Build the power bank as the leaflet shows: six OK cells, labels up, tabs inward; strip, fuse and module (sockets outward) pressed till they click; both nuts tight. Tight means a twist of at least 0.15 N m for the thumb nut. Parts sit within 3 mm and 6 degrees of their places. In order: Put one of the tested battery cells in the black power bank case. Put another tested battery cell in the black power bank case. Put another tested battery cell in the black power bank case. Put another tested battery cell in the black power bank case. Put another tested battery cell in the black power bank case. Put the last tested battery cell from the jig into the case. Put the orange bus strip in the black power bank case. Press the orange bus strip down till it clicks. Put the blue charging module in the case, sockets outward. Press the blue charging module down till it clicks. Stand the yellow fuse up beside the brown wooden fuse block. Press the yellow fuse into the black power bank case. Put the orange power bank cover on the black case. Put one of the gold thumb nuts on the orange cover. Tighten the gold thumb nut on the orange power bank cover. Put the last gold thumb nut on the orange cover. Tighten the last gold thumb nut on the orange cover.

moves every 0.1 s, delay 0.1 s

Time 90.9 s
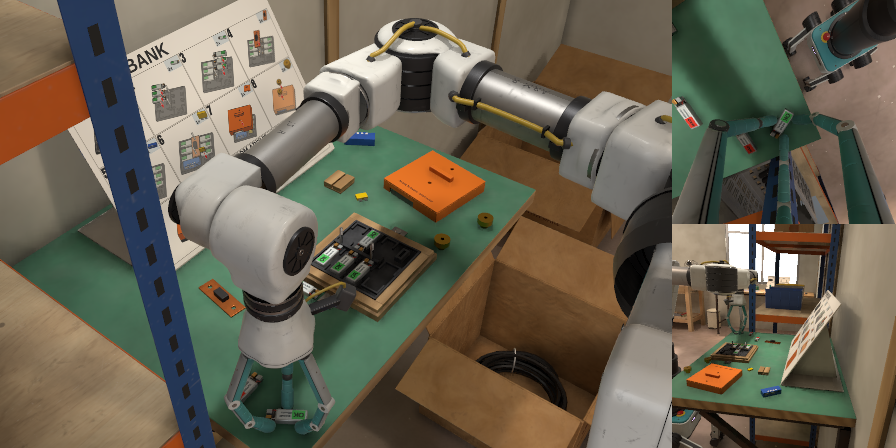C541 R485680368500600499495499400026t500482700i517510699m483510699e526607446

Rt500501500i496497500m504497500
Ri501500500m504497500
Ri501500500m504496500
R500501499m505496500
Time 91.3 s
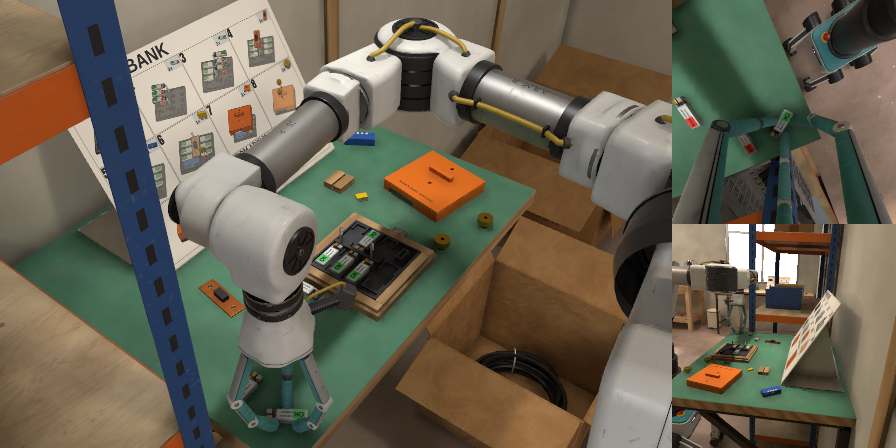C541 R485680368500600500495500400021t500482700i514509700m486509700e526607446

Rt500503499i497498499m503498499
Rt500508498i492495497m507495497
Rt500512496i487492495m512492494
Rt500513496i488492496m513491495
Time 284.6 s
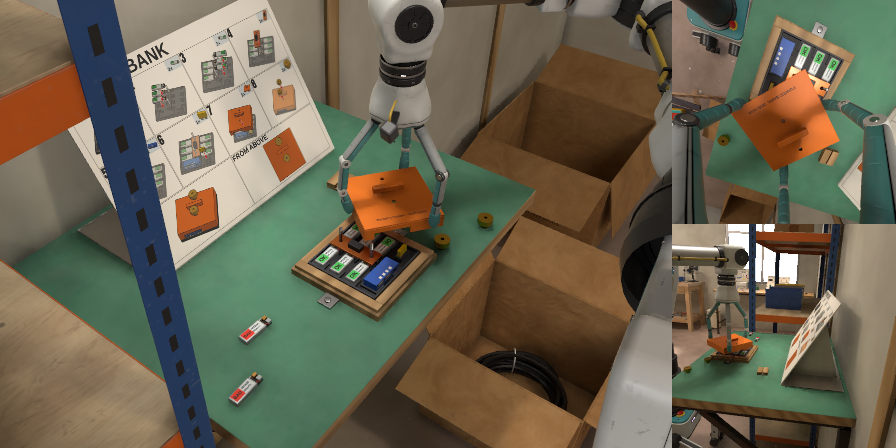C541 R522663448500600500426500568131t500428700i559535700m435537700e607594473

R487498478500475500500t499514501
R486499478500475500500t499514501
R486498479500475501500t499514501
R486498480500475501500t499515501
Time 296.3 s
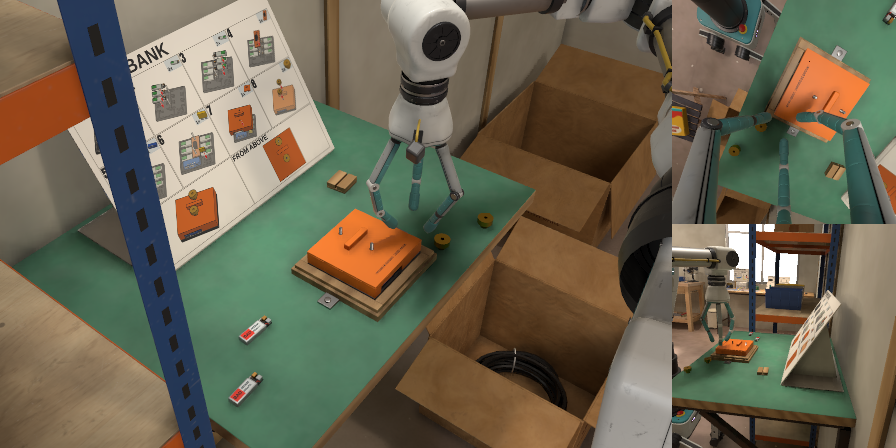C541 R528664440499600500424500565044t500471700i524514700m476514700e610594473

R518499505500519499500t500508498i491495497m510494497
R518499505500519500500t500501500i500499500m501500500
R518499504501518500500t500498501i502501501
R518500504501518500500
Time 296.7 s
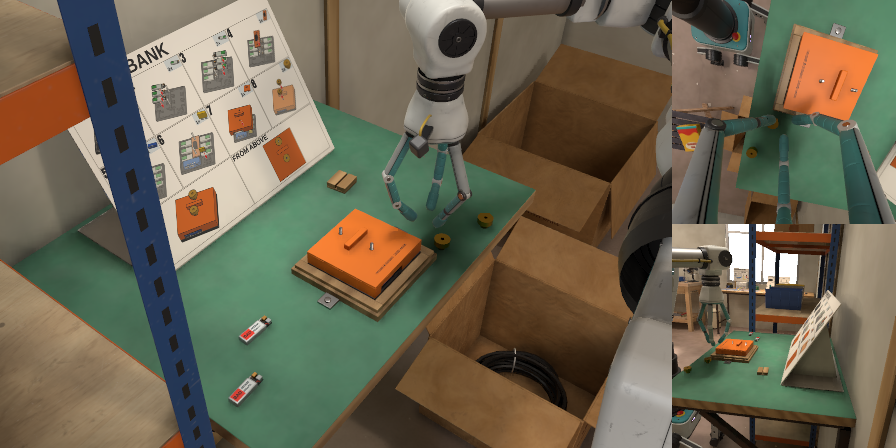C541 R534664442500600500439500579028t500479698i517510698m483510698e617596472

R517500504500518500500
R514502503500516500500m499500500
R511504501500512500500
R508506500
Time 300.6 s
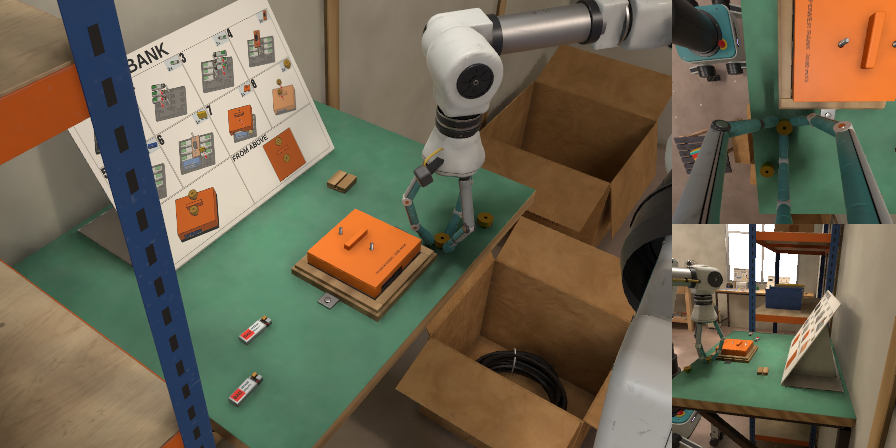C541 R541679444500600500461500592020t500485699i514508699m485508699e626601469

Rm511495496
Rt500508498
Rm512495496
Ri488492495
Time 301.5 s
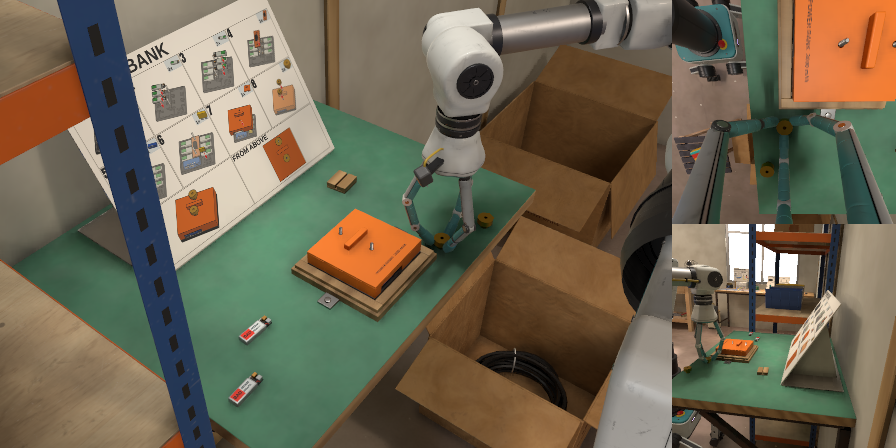C541 R541679444500600500461500592019t500485699i514508699m486508699e626601469

R500489499
R500485499
R498479498
R496475497
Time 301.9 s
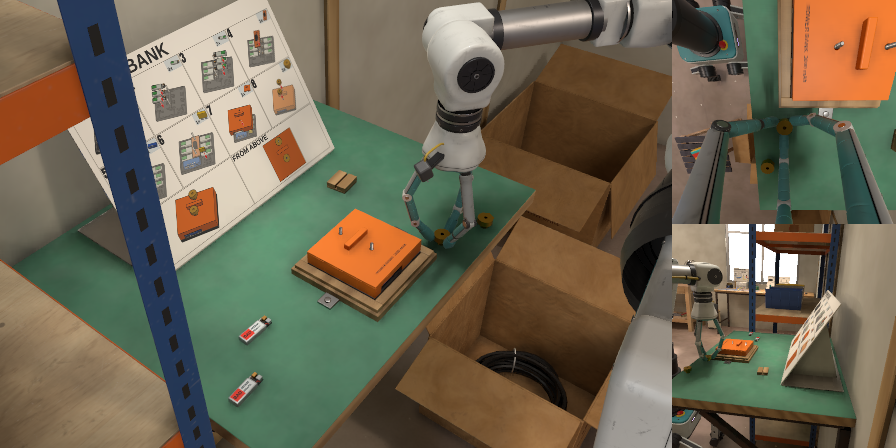C541 R541676444499600500461500592019t500485699i514508699m486508699e626601469

R493472496500499499500
R489473495500498499500
R485477493500494500500
R480483490500488500500
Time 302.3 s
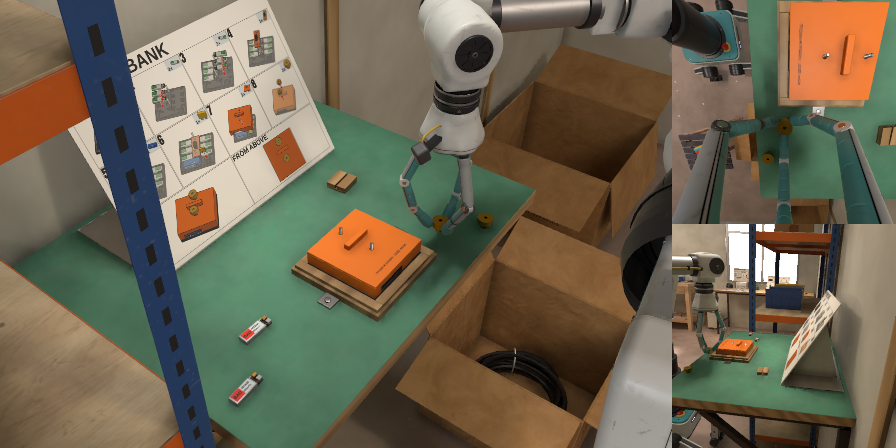C541 R539669443500600500461500592019t500485699i514508699m486508699e623599470

R476488487500482500500e472488506
R472492485501479500500e468486507
R470494485501478500500i487493495m511493495
R470495484500478500500
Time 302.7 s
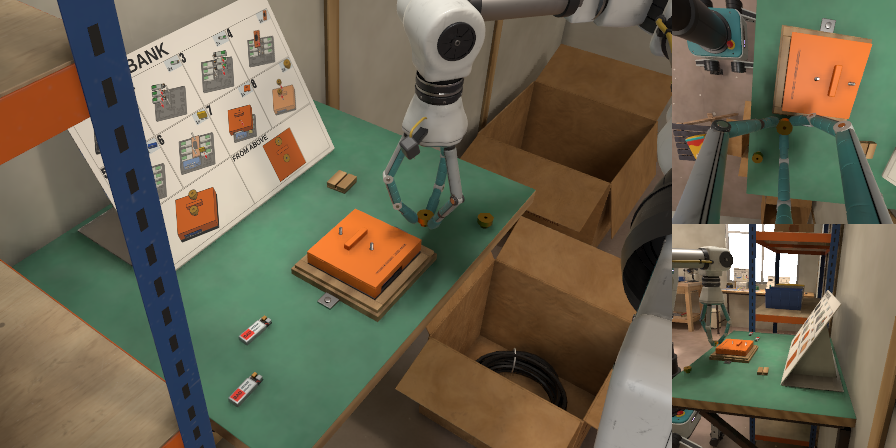C541 R532664440500600500447500585019t500485699i514508699m486508699e614595472

R470494485500478500500
R470495485500478501500
R471495485500478501500m512495496
R473496486500477501500
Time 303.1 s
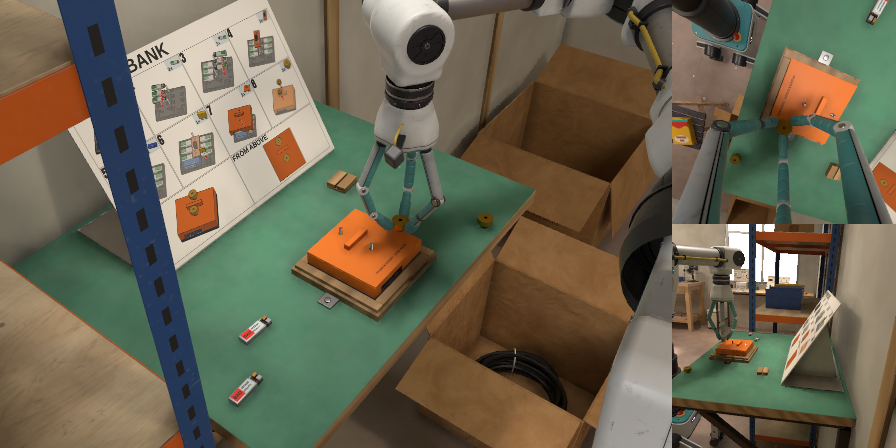C541 R524663436501600500430500572019t500485699i514508699m486507698e602592473

R477498488500481501500
R483500490500487500500
R490502493500493500500
R495503496
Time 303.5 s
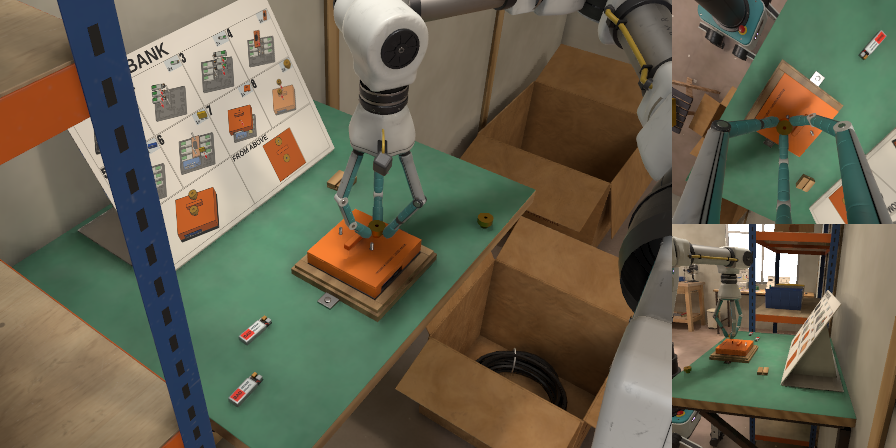C541 R515663432500600500415500552019t500485699i514508699m486508698e593590473

R499503498
R500503498
hold
hold
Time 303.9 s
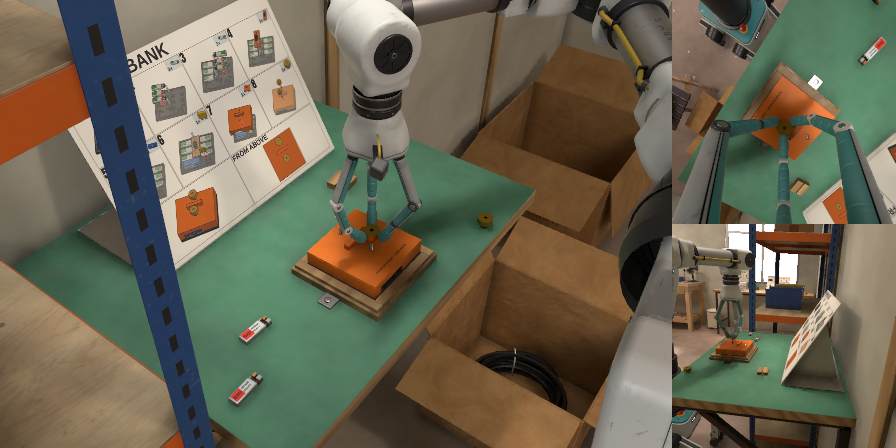C541 R513664432500600500413500550019t500485699i514508699m486508698e591591473

hold
R501499499
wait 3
R500499499
R500500499i488492495m512495496
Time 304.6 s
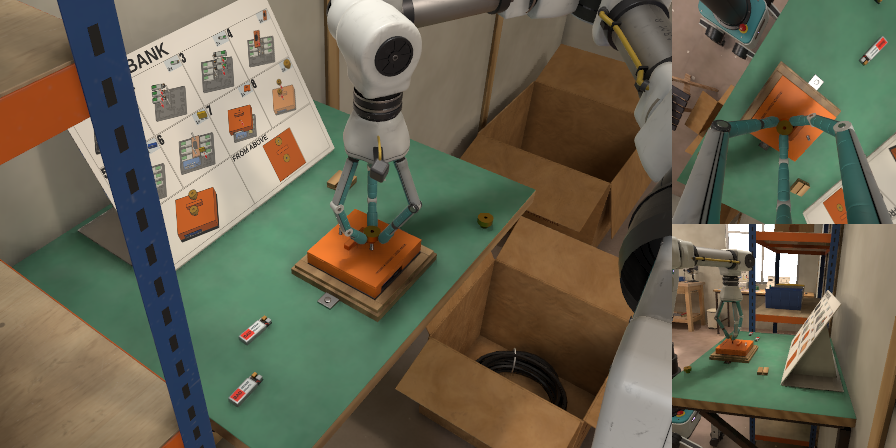C541 R514664432500600500413500550019t500485699i514508699m486508698e591591473

hold
R500501499
R500501499
R500502499
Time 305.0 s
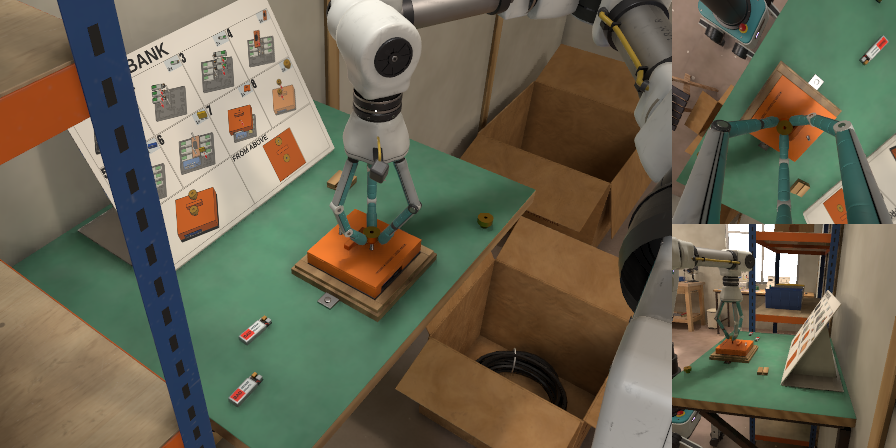C541 R513665432500600500413500550019t500485699i514507699m486508698e591591473

R500502498
R500502498
R501502498
hold
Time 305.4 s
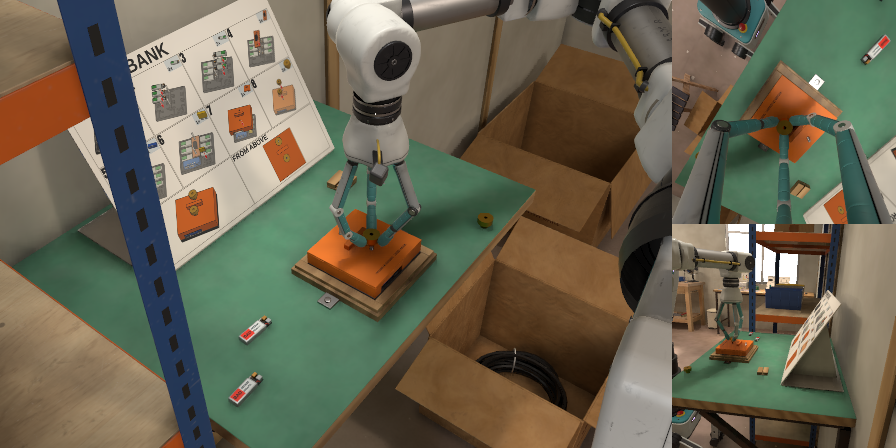C541 R513666432500600500414500550019t500485699i514507699m486508698e591591473

hold
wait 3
R500500499i487493495m511495497
hold
hold
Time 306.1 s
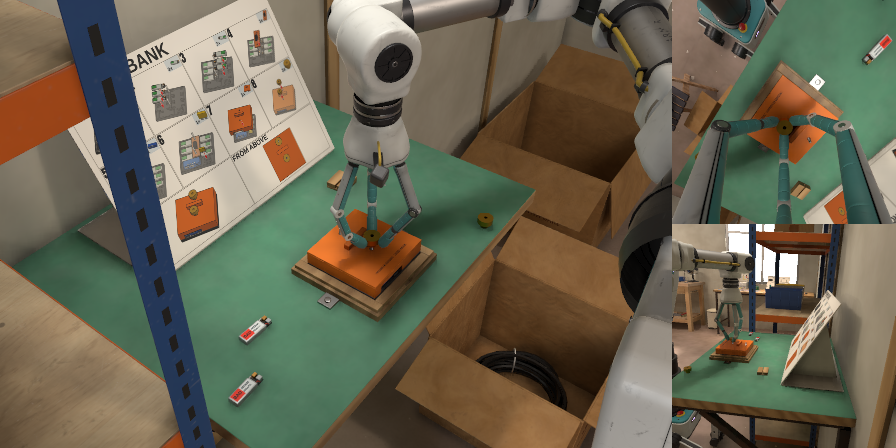C541 R514666432500600500413500550019t500485699i514508699m486508698e591592474

R500501498
hold
R500501498
R500501498
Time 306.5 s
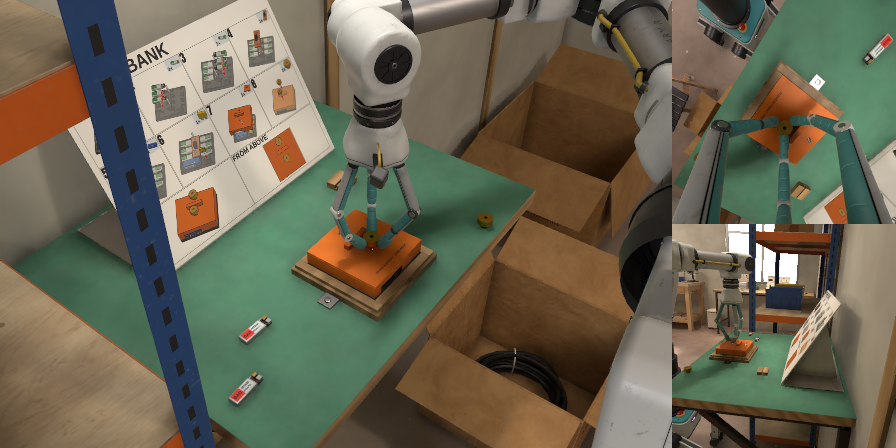C541 R513667432500600500414500550019t500485699i514508699m486508699e591592474

hold
hold
hold
hold
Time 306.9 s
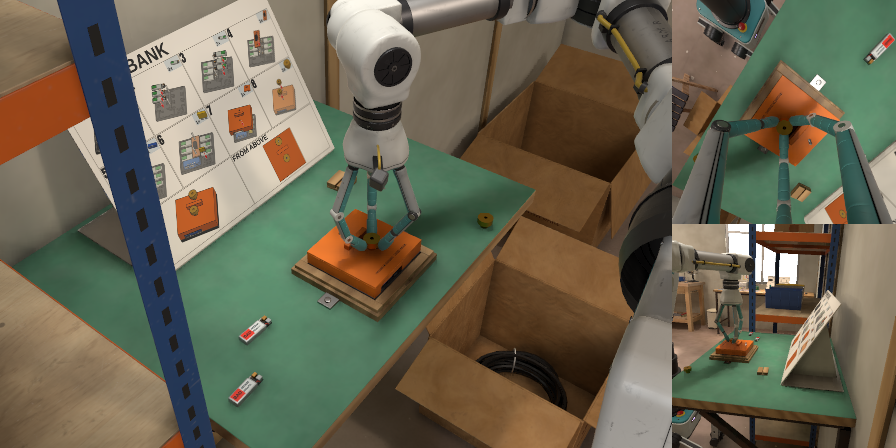C541 R514668432500600500413500550019t500484699i514508699m486508699e591592474

hold
R500499499
R500500499
hold
R500501499
hold
R500502498
Rt501509497m511494496
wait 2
R500501498500507500500
R500501499500514500500
R500501499500521500500e504498500
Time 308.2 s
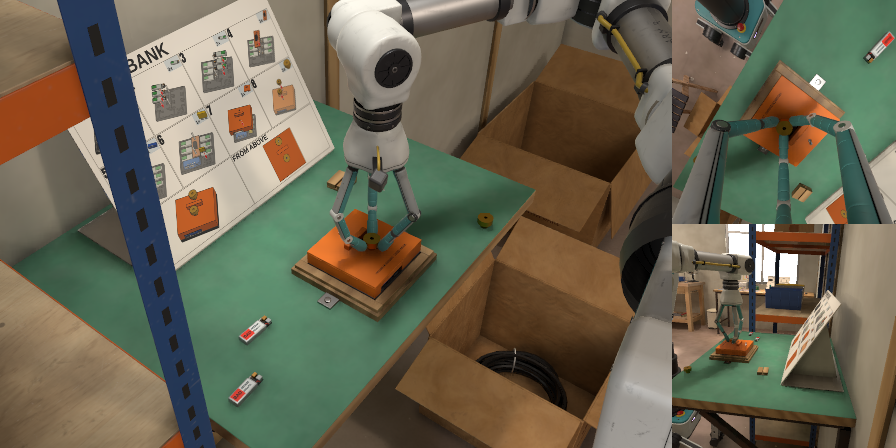C541 R513668432500600500415500553019t500485699i514508698m486508699e591592474

R500501499500526500500
R500501499500535500500
R500501499500545500500
R500501499500552500500
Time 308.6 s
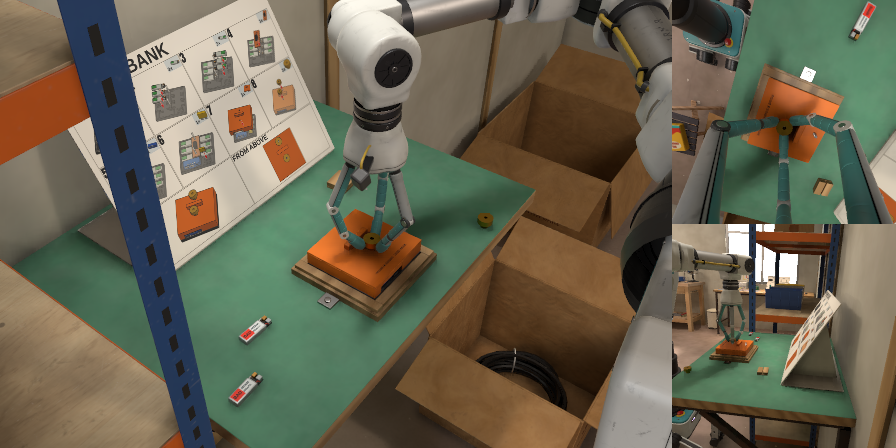C541 R514668432500600500434500575019t500484699i514507698m486508698e591592473

R500501499500555500500e503499500
R500501499500556500500
R499501499500557500500
R500501499500557500500
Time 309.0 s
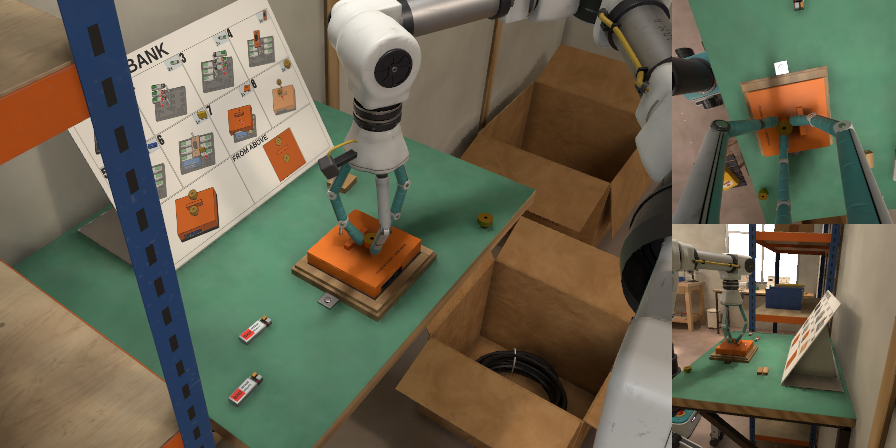C541 R513668432500600500487500599019t500484699i514507698m486508698e591591473

R500501499500557500500e503499500
R500501499500557500500
R500500499500557500500
R500500499500557500500e500497499
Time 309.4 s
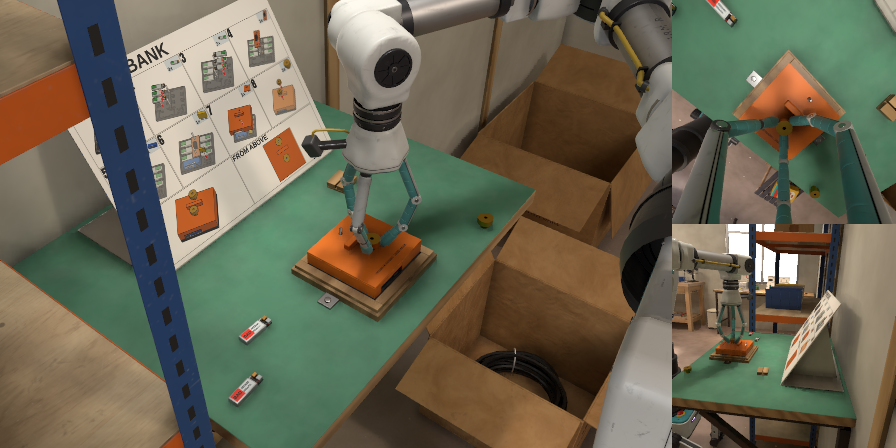C541 R513668432500600500546500589019t500484699i514507698m486508698e591590473

R500500499500557499500
R500500499500557499500
R500501499500557500500
R500501499501557500500
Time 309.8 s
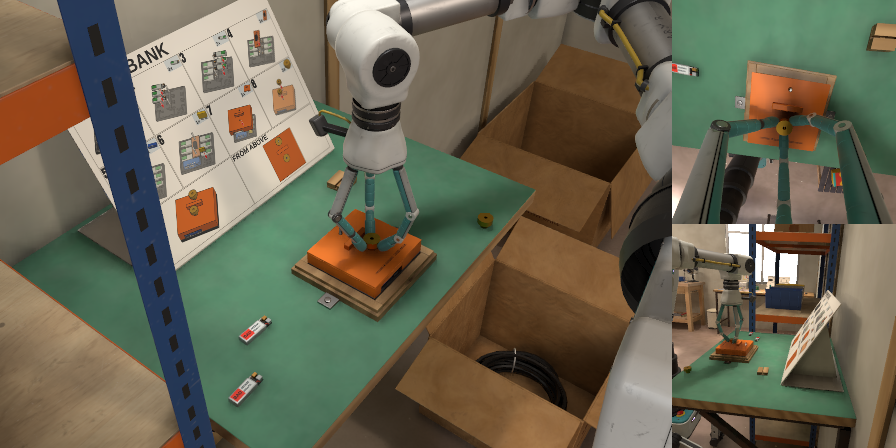C541 R513668432500600500585500553019t500485698i514507698m486508699e591589473

R501501499501557500500e502497500
R501501499500557500500
R501500499500557500500
R500500499500557500500
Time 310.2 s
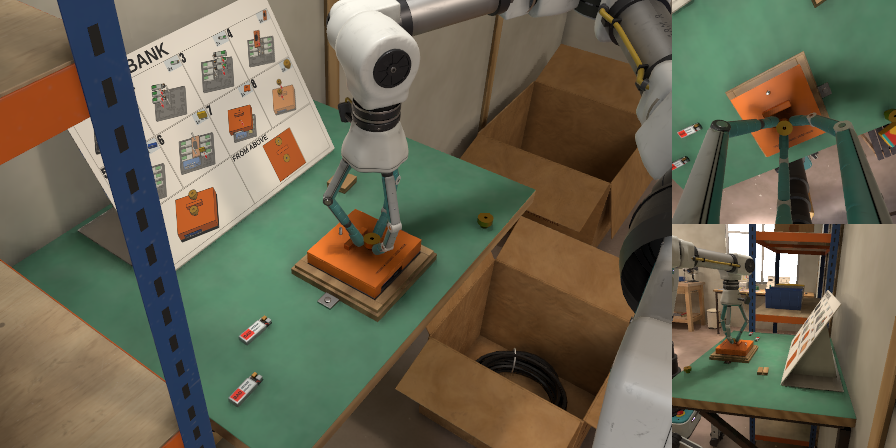C541 R513668432500600500599500487019t500485698i514507698m486508698e591589473

R500500499500557500500e501499501
R500500499500557500500
R501500499500556500500
R501500499500556500500
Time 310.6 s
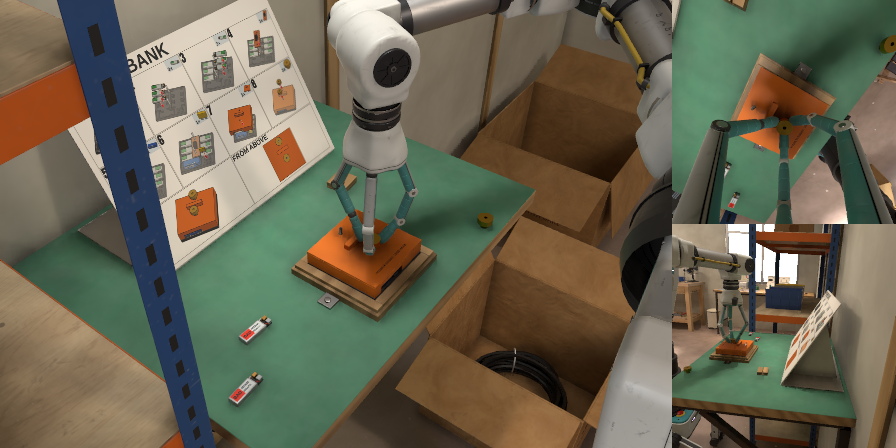C541 R513668432500600500573500432019t500485698i514507699m486508698e591588473

R501500499500557499500
R501500498500557499500e502496499
R501500498500556500500
R501500498500548500500
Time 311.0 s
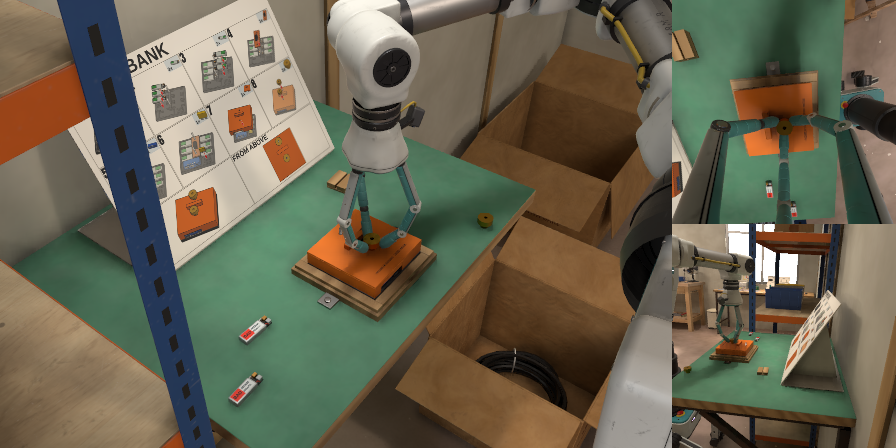C541 R513668432500600500529500404019t500485698i514507698m486508698e591588473

R501500498500539500500
R500500498500525500500
hold
Rt501508497i486494495m510494496
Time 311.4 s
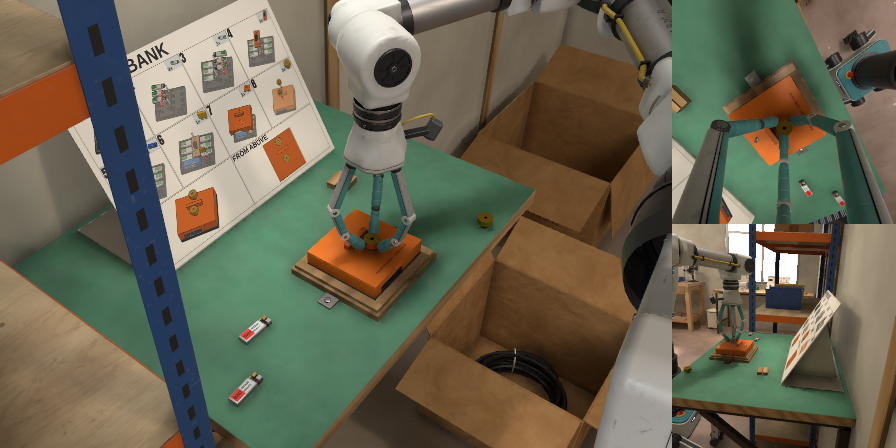C541 R513668432500600500481500402019t500485698i514507698m486508698e592587473

hold
hold
hold
Rt500504499i493497498m505497498
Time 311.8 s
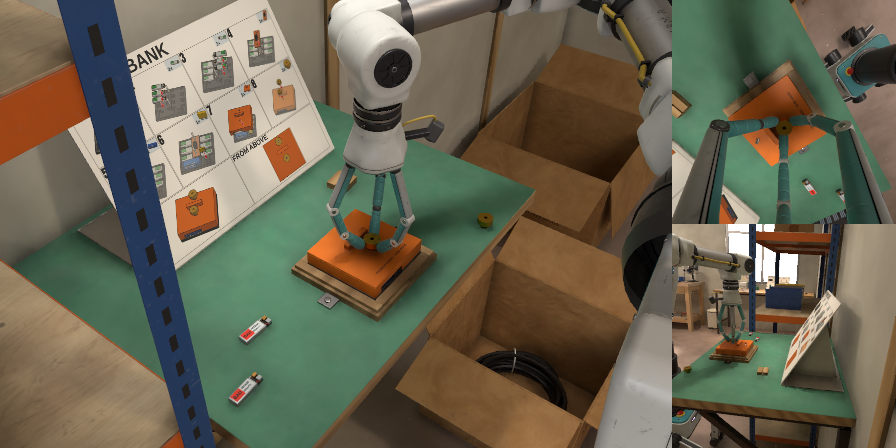C541 R513668432500600500478500402019t500484698i514507698m486507698e591587473

Rt500501500i500500501m501500500
Rt500499500i501501500m499501500
Rt500499500i501501500m499501500
Rt500498500i501501499m498501500
Rt500497500i502501500m498501500
Rt500496500i503502500m497502500
Ri503502500m497502500
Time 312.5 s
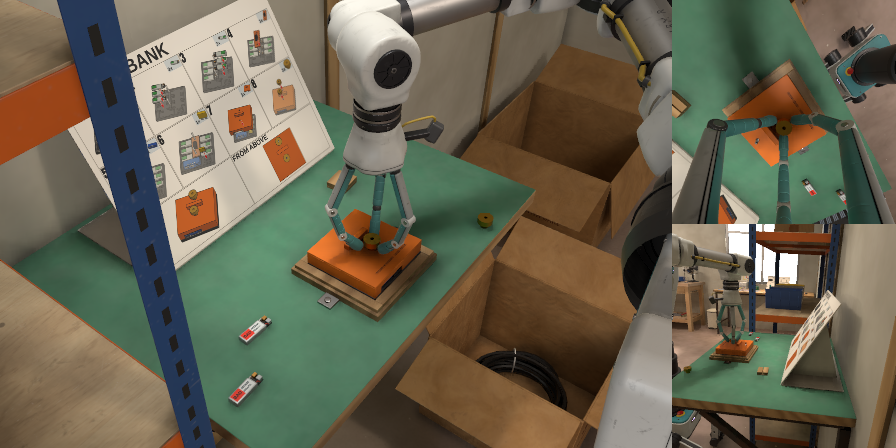C541 R513668432500600500479500402026t500480698i517509699m483509698e591587473

Rt500498501i503502501m497502501
Rt500498501
R500498499500494500500
R500495499500484500500t500499500i501501500m499501500
R500494498500468500500e502499499
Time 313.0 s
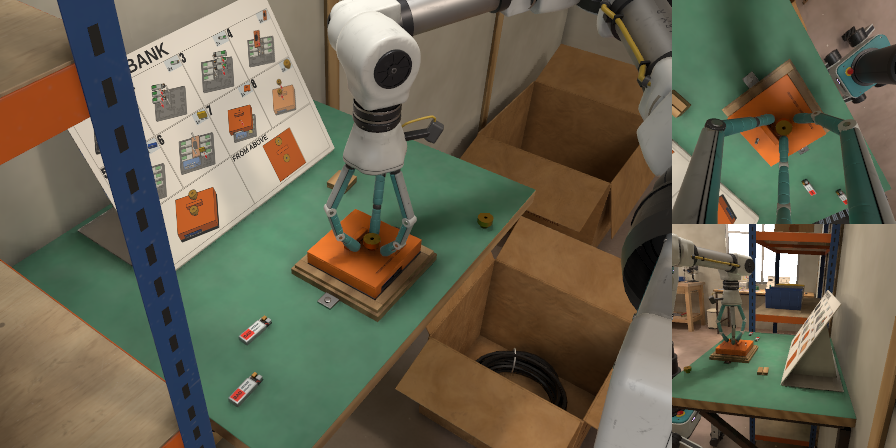C541 R513668432500600500479500402034t500477699i520511700m480511699e591587473

R501494498500452500500e502498499
R501495498501440500500
R501496499501434500500
R501498499500431500500
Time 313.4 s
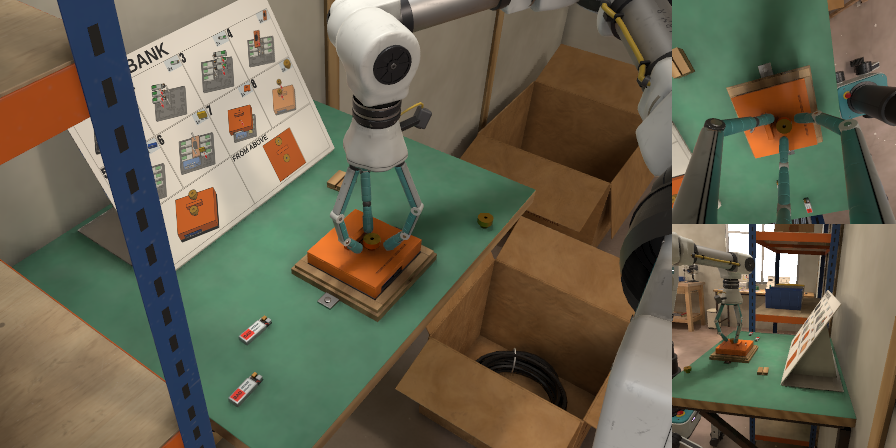C541 R513667432500600500523500403036t500476699i521512699m479512699e591586473

R500499499500430500500
R500499499500429500500e502506502
R500499499500429500500
R500499499500429500500e502502501
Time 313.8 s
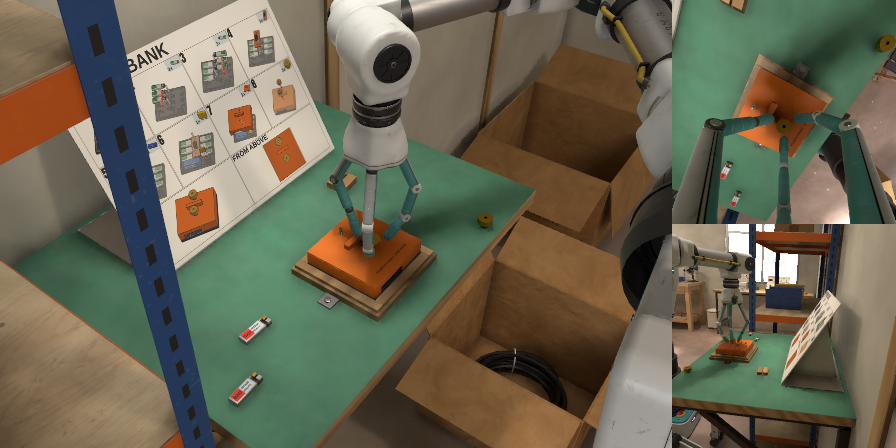C541 R513667432500600500577500437036t500476699i521512699m479512699e591588473

R500499498500429500500
R500499498500429500500
R501498498500429500500
R501498499500429501500e505505501
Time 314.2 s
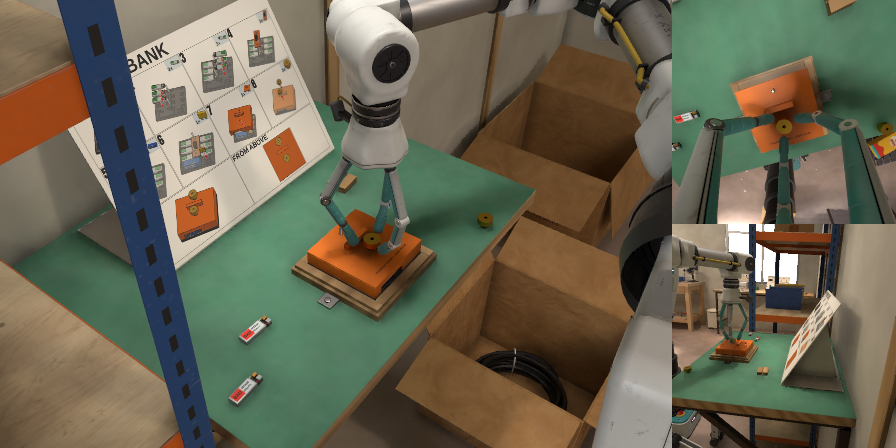C541 R513667432500600500598500518036t500476699i521512699m479512699e591589473

R501499499500429501500
R501499499500429501500
R500499498500429500500e503504501
R500498498500429500500
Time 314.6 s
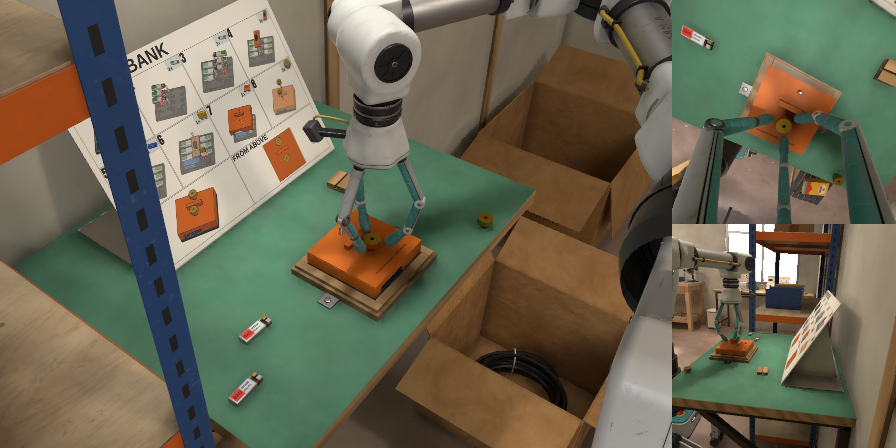C541 R513667432500600500558500582036t500476699i521512699m479512699e592590473

R500498498500429500500
R500499498500429500500e501501500
R500499499500429500500
R500499499500429500500
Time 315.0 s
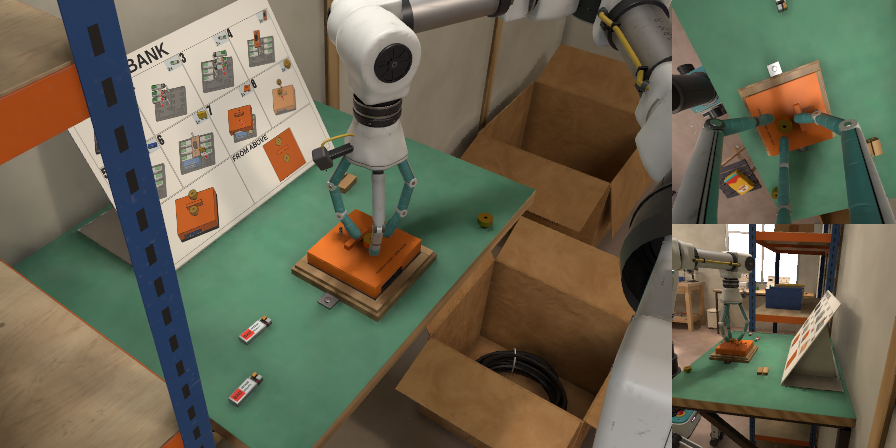C541 R514667432500600500485500599036t500476699i521512699m479512699e591591473

R501500499500429500500
R501501499500434500500
R500502499500445500500e503505501
R500502498500460500500
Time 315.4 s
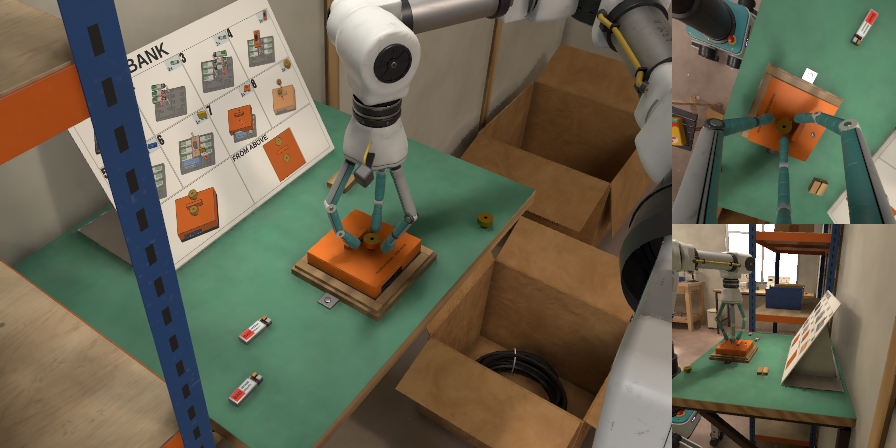C541 R513667432500600500421500561036t500476699i521512699m479512699e591592474

hold
R500500498500489500500
hold
hold
